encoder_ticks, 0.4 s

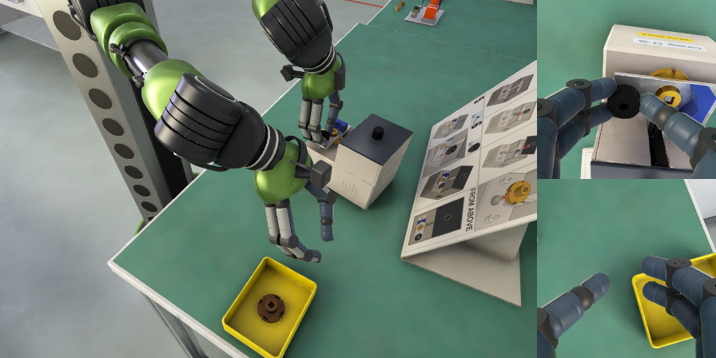R joints 42 -5 99 48 -75 57, 487 -462 131, 52 -31 -80, -48 -88 3, 24, tips 0 -21 145, 12 20 146, -12 20 146. L joints -56 30 55 -38 -97 -58, 464 -202 115, 15 -10 -98, 45 89 -2, 17, tips 0 18 145, 12 -16 146, -12 -17 147. Torso joints 816. Base. Camera 478 -710 522, -16 65 -74, 97 24 0
2530,1987,3169,2595,1199,2691,24,0,-21,145,12,20,146,-12,20,146,1416,2395,2669,1611,948,1389,17,0,18,145,12,-16,146,-12,-17,147,816,0,0,2048

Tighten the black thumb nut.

2529,1987,3168,2595,1199,2692,24,0,-21,145,12,20,147,-12,19,146,1411,2257,2857,1540,1306,865,2,0,10,143,12,-10,144,-12,-12,145,816,0,0,2048
